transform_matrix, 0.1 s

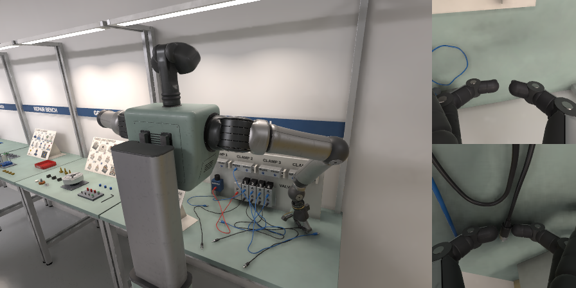R 482 -399 0, 23 -13 -97, 65 76 5, 16, tips 0 -17 127, 23 101 130, 0 17 130, -23 102 130. L 459 432 201, 7 -2 -100, 33 94 0, 11, tips 0 15 129, 23 -103 129, 0 -14 130, -23 -103 129. Base. Camera -587 -534 793, 83 47 -31, 48 -87 -5
right matrix: -0.728 0.648 0.226 0.482 0.637 0.760 -0.126 -0.399 -0.254 0.053 -0.966 0.000; gripper: 0.016; thumb: 0.000 -0.017 0.127; index: 0.023 0.101 0.130; middle: 0.000 0.017 0.130; ring: -0.023 0.102 0.130
left matrix: -0.941 0.332 0.066 0.459 0.331 0.943 -0.024 0.432 -0.070 -0.001 -0.998 0.201; gripper: 0.011; thumb: 0.000 0.015 0.129; index: 0.023 -0.103 0.129; middle: 0.000 -0.014 0.130; ring: -0.023 -0.103 0.129
base: 0.000 0.000 0.000

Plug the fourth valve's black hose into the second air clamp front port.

right matrix: -0.731 0.645 0.221 0.480 0.634 0.763 -0.128 -0.399 -0.252 0.046 -0.967 -0.004; gripper: 0.025; thumb: 0.000 -0.024 0.132; index: 0.023 0.106 0.126; middle: 0.000 0.020 0.132; ring: -0.023 0.103 0.129
left matrix: -0.941 0.332 0.065 0.460 0.331 0.943 -0.023 0.432 -0.069 0.000 -0.998 0.201; gripper: 0.012; middle: 0.000 -0.014 0.131
